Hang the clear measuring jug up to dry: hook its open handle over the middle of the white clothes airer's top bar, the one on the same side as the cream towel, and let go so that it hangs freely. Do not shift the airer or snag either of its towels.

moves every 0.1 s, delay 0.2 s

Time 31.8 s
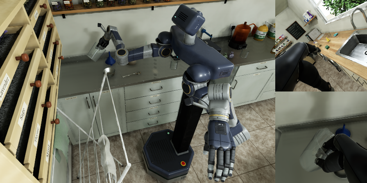C542 R415677592434571474499533594000t518539624i522554626m504549623r488549622l474559609e476653509 L557635315490590458520543588096t515512623i521394624m504394625r487393622l472396602e610665362

R532483453508495495500e525508455
R532485453509495496500t492530484i497479490m501493496l499498499e529511458
R533487453509495498500e534515459
R533488453509495500500e540519460
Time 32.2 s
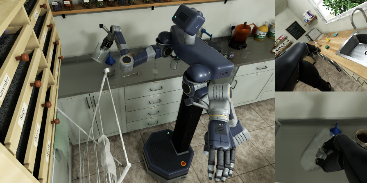C542 R429670571443579479495522597000t518539624i522554626m504549623r488549622l474559609e484655489 L557635315490590458520543588096t515512623i521394624m504394625r487393622l472396602e610665362

R534490453510496501500e547524463
R534491453511496502500e553530468
R533493452512496503500e559537475
R533494452512496504500e563542484
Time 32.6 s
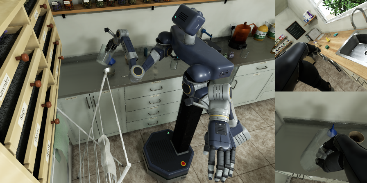C542 R442665550444582487489508599000t517539624i522555626m504549623r488549622l474559609e502663471 L557635315490590458520543588096t515512623i521394624m504394625r487393622l472396602e610665362

R533496452513496505500e568546495
R533498452514496506500
R533499451514496507500
R532500450515496508500
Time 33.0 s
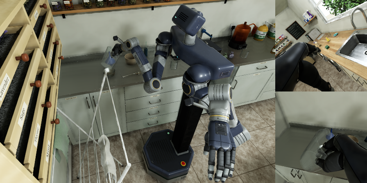C542 R456663529440580499484489598000t517539624i522555626m504549623r488549622l474559609e529681464 L557635315490590459520543588096t515512623i521394624m504394625r487393622l472396602e610665362

R531502450515496509500
R531503450515496509500e535535541
R530504449516495509500e526527538
R529505448517495510500e516521533
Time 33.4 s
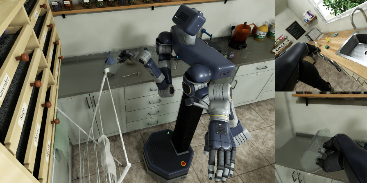C542 R469663508431571512481466592000t517539624i521555626m504549623r488549622l474559609e552702477 L557635315490590459520543588096t515512623i521394624m504394625r487393622l472396602e610665362

R529506448517494510500e510515527
R529506449516494510500
R528506449516493510500
R526506448516492510500t492529485i498478489l499499500
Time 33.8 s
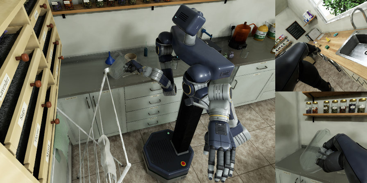C542 R481664485421557522481443580000t517539624i521555626m504549623r488549622l474559609e561711491 L557635315490590459520543588096t515512623i521394624m504394625r487393622l472396602e610665362

R525507447516491509500e504500503
R524507447515490509500e505498499
R524506448515489509500e504497496
R523505448514488509500i499477489e503497494
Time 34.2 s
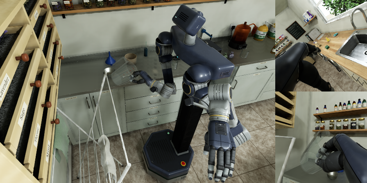C542 R492667463411540524482423562000t516539624i520555626m504549623r488549622l473559609e562713495 L557635315490590459520543588096t515512623i521394624m504394625r487393622l472396602e610665362

R521505448513487509500e502496493
R520505448513486508500e497496492
R519504448512485507500e493496491
R518503449511484507500e495496491
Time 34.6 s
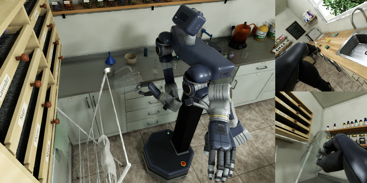C542 R501669439404524515484410542000t516539624i521555626m504549623r488549622l473559609e563712493 L557635315490590459520543588096t515512623i521394624m504394625r487393622l472396602e610665362

R515502453509483506500e498496492
R513501458508484505500e499496492
R511500463506486504500e499495493
R510500469505487503500
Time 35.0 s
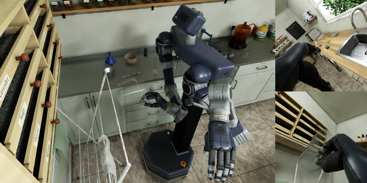C542 R508670416401513496486404523000t516539624i521554626m504549623r488549622l473560609e562710489 L557635315490590459520543588096t515512623i521394624m504394625r487393622l472396602e610665362

R508499475504489502500 L501499502
R505499482503492502500
R503499491501495501500
hold
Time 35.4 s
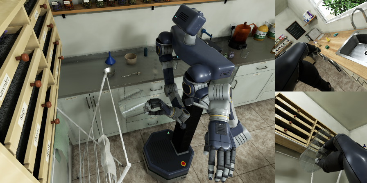C542 R512670401403511479487402513000t516539624i521554626m504549623r488549622l473560609e561708486 L557635315490590459520543588096t515512623i521394624m504394625r487393622l472396602e610665362

hold
R501499502500500501500
R500499501
R493499499498501499500
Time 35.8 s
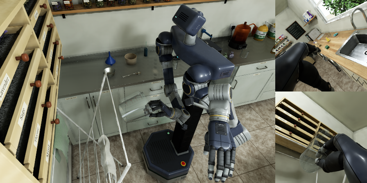C542 R512670398404510475486402511000t516539624i521554626m504549623r488549622l473560609e561708486 L557635315490590459520543588096t515512623i521394624m504394625r487393622l472396602e610665362

R485499497496501496500
R477500495496501494500
R473502493499500492500
R473505494501500492500m501492495l498498500e499493490
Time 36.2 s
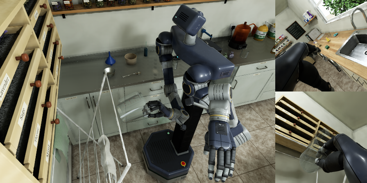C542 R509670397404512475484402514000t516539624i521554626m504549623r488549622l473560609e560707484 L557635315490590458520543588096t515512623i521394624m504394625r487393622l472396602e610665362

R476507495502500492500
R480508496502500493500
R483508497501500494500m500494496l499497499
R487509498501500495500
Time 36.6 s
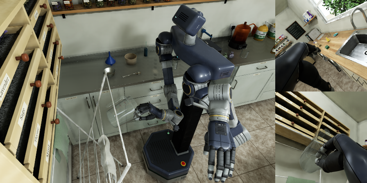C542 R497673394406524476472405514000t516539624i521554626m505549623r488549622l473559609e559704480 L557635315490590459520543588096t515512623i521394624m504394625r487393622l472396602e610665362

R491509498501500496500
R495508500501500498500
R498507501501500499500
hold
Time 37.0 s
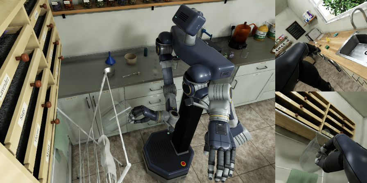C542 R491678392408532476464407512000t516539624i522554626m506549623r488549622l473559609e558702478 L557635315490590459520543588096t515512623i521394624m504394625r487393622l472396602e610665362

R501500502500500500500
hold
hold
hold
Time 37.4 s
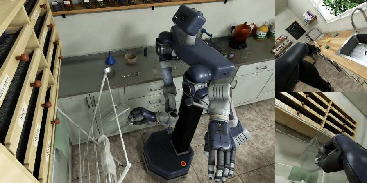C542 R490680392409534477463408512000t516539624i522554626m506549622r488549622l473559609e557703478 L557635315490590459520543588096t515512623i521394624m504394625r487393622l472396602e610665362

hold
R500498503
hold
hold
hold
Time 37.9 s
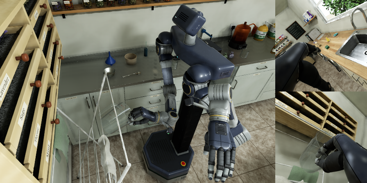C542 R490680392409534477463408512000t516539624i522554626m506549622r488549622l473559609e557703478 L557635315490590459520543588096t515512623i521394624m504394625r487393622l472396602e610665362

R501499502500500500500t495516494i499489496m500497499l500499500
Rt501500500i500499500m500499500l500500501
Rt500499500i500501500m500501500r500502500l500501500
Rt499498500i500502500m500503500r500503500l500502500
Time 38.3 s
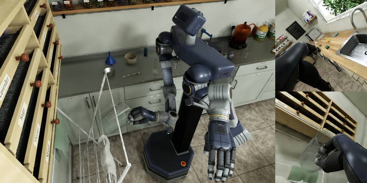C542 R490680392409534477463408512000t517538624i522555626m506550623r488549622l474559609e557703478 L557635315490590459520543588096t515512623i521394624m504394625r487393622l472396602e610665362

Rt498497499i500504499m500504499r500504500l501501499
Rt498493499i500509499m500509501r500511500l500507500
Rt498484499i500517499m500513501r499517500l499513500
Rt498477499i500520500m499524502r500526500l500515501
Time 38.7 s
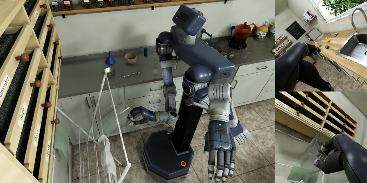C542 R490680392409534477463408512006t517534624i522558626m506553622r488552622l474561609e557703478 L557635315490590459520543588096t515512623i521394624m504394625r487393622l472396602e610665362

Rt499483500i500516500l500513500
Rt500492500m499514501r500513500l500510500
Rt500499501l499507500
Rl499504500
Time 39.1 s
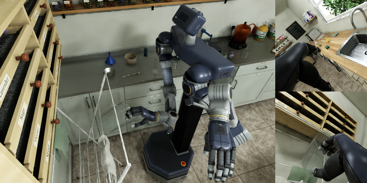C542 R490680392409534477463408512050t515513624i522579625m505576625r488578622l473578610e557703478 L557635315490590459520543588096t515512623i521394624m504394625r487393622l472396602e610665362

R505498502i499500500
R511495504
R518491506
R525488507
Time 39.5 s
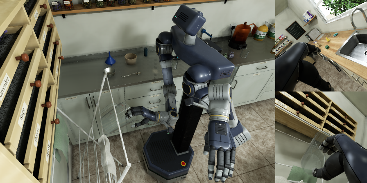C542 R491679392409534477463408511052t515513624i521581625m505580625r487581622l472583609e557703478 L557635315490590459520543588096t515512623i521394624m504394625r487393622l472396602e610665362

R532491506m499501500e515498502
R539496504e517496501
R543503500499500500500e516494499
R542510496e514492496
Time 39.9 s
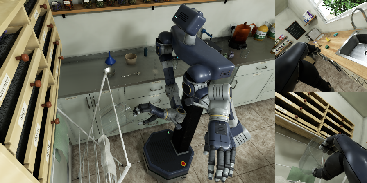C542 R503676394409534476463408512052t515513625i521581625m504580625r487581622l472583609e562703480 L557635315490590459520543588096t515512623i521394624m504394625r487393622l472396602e610665362

R537513494
R532514494
R527514494
R522513495
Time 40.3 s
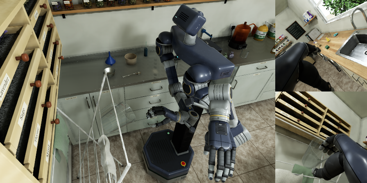C542 R520680392409533476463408512052t515513625i521581625m504581625r487581622l472583609e568701479 L557635315490590459520543588096t515512623i521394624m504394625r487393622l472396602e610665362

R515508497
R507503500500500500500
hold
hold
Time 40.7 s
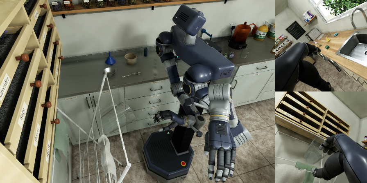C542 R528685389409533476463408512052t515513625i521581625m504581625r487581622l472583609e571697476 L557635315490590459520543588096t515512623i521394624m504394625r487393622l472396602e610665362

hold
hold
R500500501
R499501501
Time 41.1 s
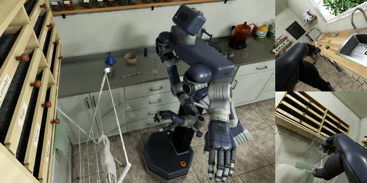C542 R528685389409533476463408512052t515513625i521581625m504581625r487581622l472583609e571696476 L557635315490590458520543588096t515512623i521394624m504394625r487393622l472396602e610665362

hold
hold
hold
hold
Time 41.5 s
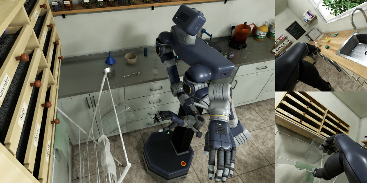C542 R528686389409533476463408512052t515513625i521581625m504581625r487581622l472583609e571696476 L557635315490590459520543588096t515512623i521394624m504394625r487393622l472396602e610665362

hold
hold
hold
hold
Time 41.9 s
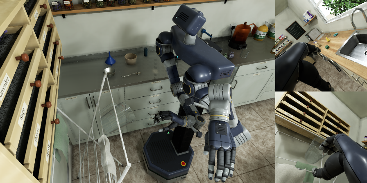C542 R528686389409533476463408512052t515513625i521581625m504581625r487581622l472583609e571696476 L557635315490590459520543588096t515512623i521394624m504394625r487393622l472396602e610665362

hold
hold
hold
hold
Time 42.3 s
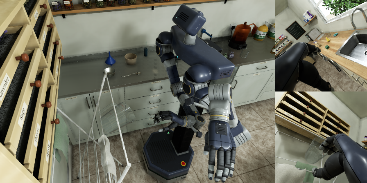C542 R528686389409533476463408512052t515513625i521581625m504581625r487581622l472583609e571696476 L557635315490590459520543588096t515512623i521394624m504394625r487393622l472396602e610665362

done
